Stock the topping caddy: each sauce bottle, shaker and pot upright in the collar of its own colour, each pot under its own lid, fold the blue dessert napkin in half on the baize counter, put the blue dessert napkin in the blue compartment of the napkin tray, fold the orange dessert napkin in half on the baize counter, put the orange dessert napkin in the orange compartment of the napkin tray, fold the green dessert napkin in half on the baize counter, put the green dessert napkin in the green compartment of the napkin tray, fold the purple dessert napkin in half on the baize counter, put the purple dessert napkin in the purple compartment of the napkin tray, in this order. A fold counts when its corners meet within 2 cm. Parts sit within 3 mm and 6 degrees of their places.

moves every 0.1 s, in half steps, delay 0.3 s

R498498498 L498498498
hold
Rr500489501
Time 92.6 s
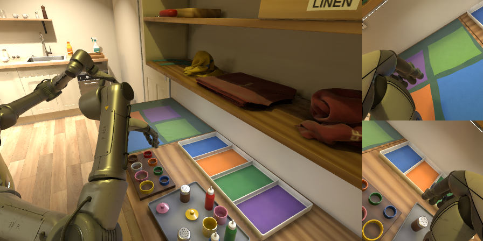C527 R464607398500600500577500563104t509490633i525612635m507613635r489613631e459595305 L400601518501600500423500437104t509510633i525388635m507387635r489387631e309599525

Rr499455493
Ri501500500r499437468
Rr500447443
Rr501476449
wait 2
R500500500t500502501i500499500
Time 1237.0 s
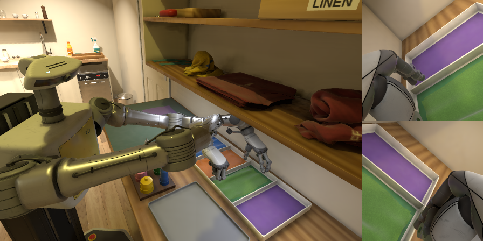C527 R545657416506599491559489420000t523548587i519552635m506547580r489543571e498582364 L592658443508599492444511582103t509510633i526392636m507388636r489457572e492629488

Rt489457543i505548501m499539549
Rt489446526i505538498m501562539
Rt493463508i506524497m501545518
Rt497482499i504514497m501526503
Rt499493498m500511499
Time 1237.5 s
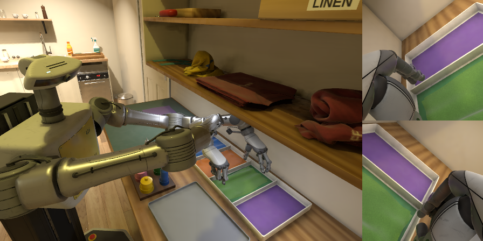C527 R545657416506599491559489420046t514520632i521593639m505571626r489543571e498582364 L592658443508599492444511582104t509510633i526392636m507387636r489457572e492629488

Rm500507500
B499501500
B497505500
B494510500
B491516500
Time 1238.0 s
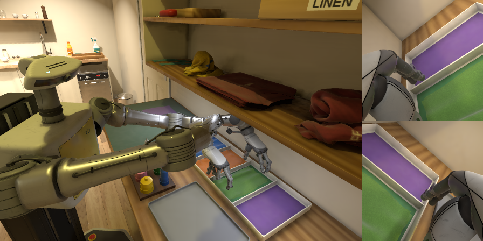C527 R545657416506599491559489420104t509490633i526610636m506613635r489543571e497582364 L592658443508599492444511582104t509510633i526392636m507387635r489457572e492629488

B487521500
B484526500
B481531501
B478536501
B475541500
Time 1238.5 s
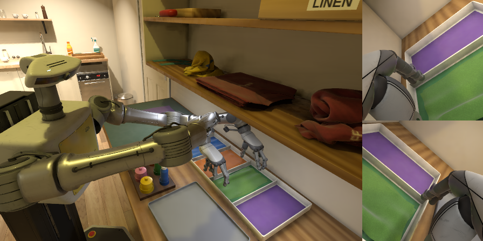C527 R540657423506599491559490420104t509490633i526610636m506613636r489543571e492582373 L587658450508599492444511582104t509510633i526392636m507387635r489457572e487629497

B472545500
B470549501
B468552501
B466555501
B464558501
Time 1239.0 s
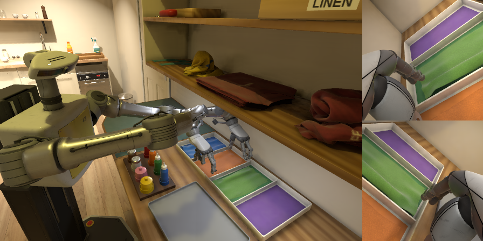C527 R528657444506599491559490420104t509490633i526610636m506613636r489543571e479582395 L575658472508599492443511582104t509510633i526392636m507387635r489457572e474629519

B462561501
B461563501
B461564501
B461565501
B460565501
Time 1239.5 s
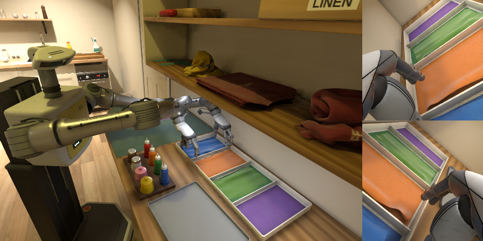C527 R510657475506599491559489420104t509490633i526610636m506613636r489543571e461582427 L557658503508599492443511582104t509510633i526392636m507387635r489457572e455629551

B460565501
B461564501
B461563501
B462562501
B463560500
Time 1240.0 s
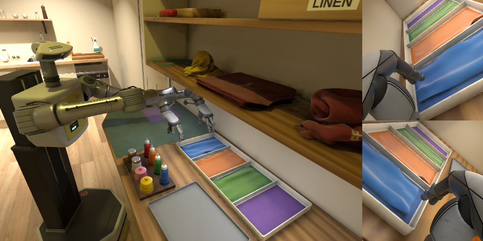C527 R490657510506599491560489420104t509489633i526610636m506613636r489543571e441582461 L536658538508599492443511581104t509510633i526392636m507387635r489457572e435629585

B465558500
B466555501
B468552501
B470548501
B473544500
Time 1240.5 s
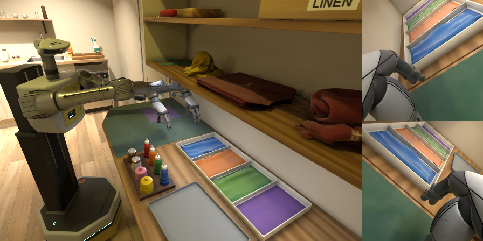C527 R471657543506599491560489421104t509489633i526610636m506613636r489543571e423582493 L517658570508599492443511581104t509510633i526392636m507387635r489457572e416629617

B476539500
B479535501
B481531501
B484526500
B488520500
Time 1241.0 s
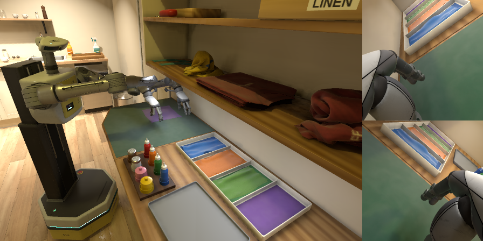C527 R457657566506599491560489421104t509489633i526610636m506613636r489543571e409582516 L503658594509599492443511581104t509510633i526392636m507387635r489457572e402629639

B491514500
B494509500
R498498496
hold
hold
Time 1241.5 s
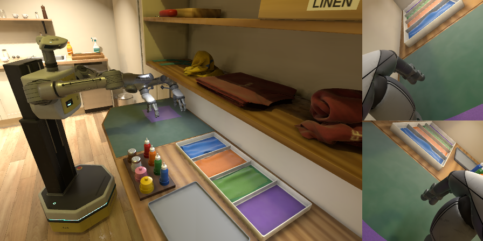C527 R450657578506599491560489421104t509489633i526610636m506613636r489543571e403582525 L496658606508599492443511581104t509510633i526392636m507387635r489457572e396629649

hold
hold
R494500504t501505501i500501500m500498500 L492498505t500497501i500497499m500502500
R493502510t501509501i500497500m500495500 L491502509t501493501i500500499m500505500
R487506517502502502500t502511501i500493500m500491500 L487504515502502502500t502490501i500504499m500508500
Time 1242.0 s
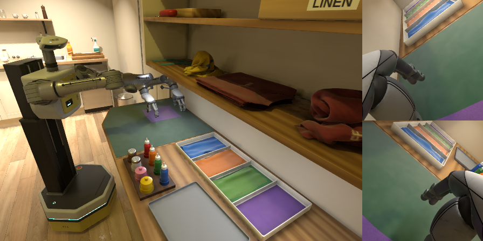C527 R450657578506599491560489421104t509489633i526610636m506613636r489543571e403582526 L496658606508599492443511581104t509510633i526392636m507387635r489457572e396629650

R485508523t502511501i500491500m500490500 L483504519t502489500i500506499m500510500
R484510529504502502500t502510500i500491500m500489500 L479504521502502502500t501491500m500511500
R484510531t502511500i500490500m500489500 L479508523502504502500t501492500i500505499m500511500
R484510531504500502500t502510500i500490500m500489500 L480508525502504504500t501491500i500507500m500511500
R482510531t502511500i500490500m500489500 L480508525t502491500i500510500m500511500
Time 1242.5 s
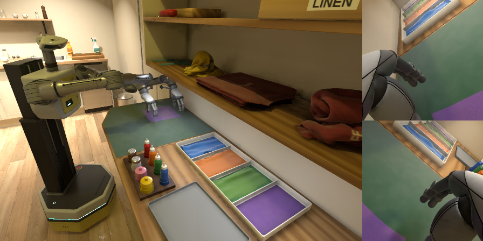C527 R447658583505600492559491420083t511503634i526602636m506603636r489543571e402584530 L493659610508599493443510582083t511498634i525399636m507397635r489457572e394630653

R482510529504502502500t502510500i500490500m500489500 L478508525502502502500t501491500i500511500m500511500
R482508529t501509500i500490500m500489500 L478510527502504502500t501491500i500511500m500511500
R482510529502502502500t500502500i500495500m500495500 L480508527502504504500t501491500i500511500m500505500
R482510531504502502500t500502500i500495500m501496500 L480508525t500498500i500505500m500505500
R484512531i500497499m500498499 L480506525502502502500t500497500i500505500
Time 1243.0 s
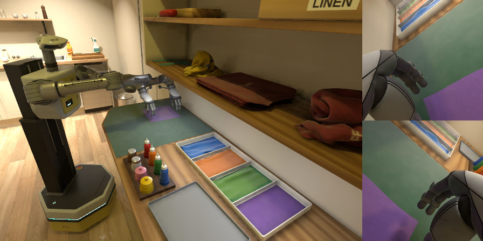C527 R443662592503600495558494419050t513519634i526586636m506585636r489543571e399588538 L488662617506600495445507583055t513485634i525412636m507415636r489457572e390632659

R484510531504500502500t501512498i500492499m500493498r500500498 L480508525502502502500t500498499m500503499r500500499
R482510531t500501500i500499500m500499500r500500501 L480508525502504504500t501488498i500507499m500506498r500500497
R482510531504502502500t500506499i500497500m500497500r500500499 L479508523t500499500i500501500m500499500r501500500
R484508527t499495501i500502500m500503501r500500501 L481506521502502502500m500498501r500500501
R485506521 L483506519502502502500m500497501
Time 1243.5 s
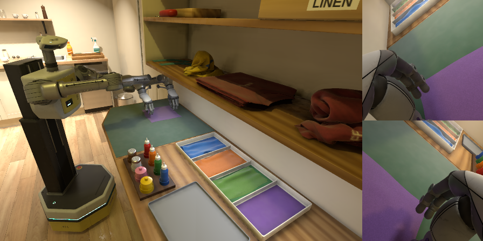C527 R439665600501600498558497418033t515527633i526577635m507576634r489543570e395591545 L483665624503600496447505585039t514478634i525421636m507422635r489456571e387633663

R487504515502500500500i500502500 L487504513
R493502508 L491502509
R496500504
hold
hold
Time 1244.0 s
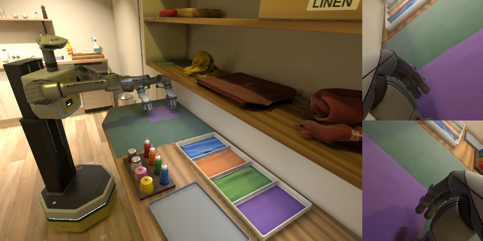C527 R436667607500600499557499418039t514523634i526578635m507579635r489543571e392594550 L480667630501600497449503586039t514477634i525422636m507421635r489456571e384634667

hold
R498500496 L498500498
R498504496 L498504498502500502500
R498508496 L498510496
R498512494 L498512496
R500514494 L496516498500502500500
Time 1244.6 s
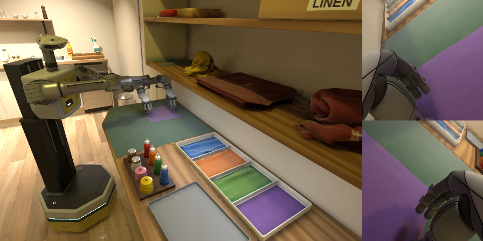C527 R436668607500600499557499418039t514523634i526578635m507579635r489543571e392594551 L479668630501600498449502586039t514477634i525422636m507421635r489456571e384634667

R500512494 L496516498
R498508496 L496510498
R498504496 L498504498502500500500
hold
hold
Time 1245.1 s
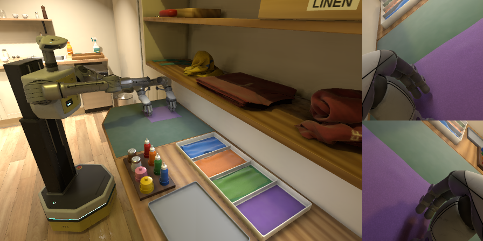C527 R436671607500600499557499418039t514523634i526578635m507579635r489543571e392596551 L479672630500600498450502586039t514477634i525422636m507421635r489456571e384636666

L498498498
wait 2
R498500498 L498500498
R498502498 L498502498
R496504496 L498506498
R496504496 L496506498
R498504498 L496506498i500499500
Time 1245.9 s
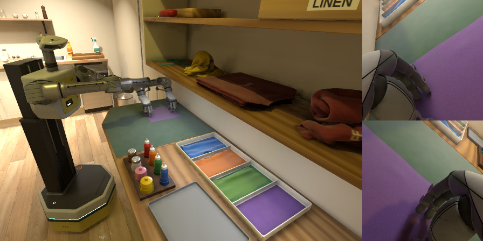C527 R436672607500600499557500418039t514523634i525578635m507579635r489543571e392597551 L479673630500600499450501586039t514477634i525422636m507421635r489456571e384636665

R500506498
R500506498
Li501499500
L498508498
R498504498
